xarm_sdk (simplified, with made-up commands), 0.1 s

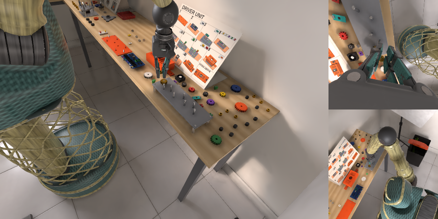R 485 -316 137, 0 1 -100, -87 49 1, 14. Base. Camera 128 -789 568, 42 50 -75, 81 -58 7
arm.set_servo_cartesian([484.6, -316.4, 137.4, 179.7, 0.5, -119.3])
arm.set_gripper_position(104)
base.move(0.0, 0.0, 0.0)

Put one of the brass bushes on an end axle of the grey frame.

arm.set_servo_cartesian([484.6, -349.1, 140.4, 179.8, -0.1, -117.6])
arm.set_gripper_position(0)
base.move(-0.1, 0.0, 0.0)
